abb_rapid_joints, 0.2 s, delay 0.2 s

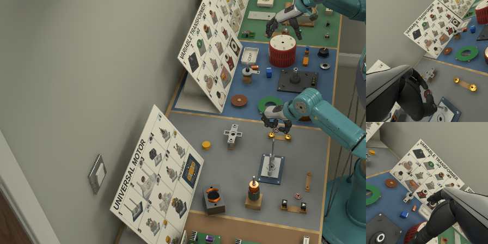R joints 9 18 -15 125 7 -91 22, 419 -209 1048, 0 0 -100, 100 0 0, 96, tips 15 -12 123, 21 106 124, 4 106 125. L joints -1 34 -15 122 26 -70 12, 387 232 992, 0 0 -100, -95 31 0, 8, tips 18 -30 107, 18 -62 108, 7 -45 64. Torso joints 487. Base. Camera 262 1402 2280, 25 -65 -72, -96 -26 -10
T_ROB_R: MoveAbsJ [8.7,17.6,-14.7,125.0,7.4,-91.4,21.8], vmax, fine, tool0;
T_ROB_R: g_MoveTo 96.0;
T_ROB_R: Set_thumb [15.1,-11.9,123.1];
T_ROB_R: Set_index [21.2,105.6,124.3];
T_ROB_R: Set_middle [4.1,106.2,125.3];
T_ROB_L: MoveAbsJ [-0.9,34.1,-15.2,121.8,26.1,-69.5,11.9], vmax, fine, tool0;
T_ROB_L: g_MoveTo 8.3;
T_ROB_L: Set_thumb [17.9,-29.9,106.9];
T_ROB_L: Set_index [17.8,-61.7,108.5];
T_ROB_L: Set_middle [6.5,-44.7,64.4];
Set_torso [487.4];
Set_base [0.0,0.0,0.0];

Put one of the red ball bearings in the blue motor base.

T_ROB_R: MoveAbsJ [8.7,17.6,-14.7,125.0,7.3,-91.4,21.8], vmax, fine, tool0;
T_ROB_L: MoveAbsJ [-7.0,28.8,-9.9,112.2,13.7,-61.8,22.0], vmax, fine, tool0;
T_ROB_L: g_MoveTo 0.0;
T_ROB_L: Set_thumb [15.9,-31.9,104.9];
T_ROB_L: Set_index [18.2,-57.4,106.3];
T_ROB_L: Set_middle [6.5,-44.8,64.3];
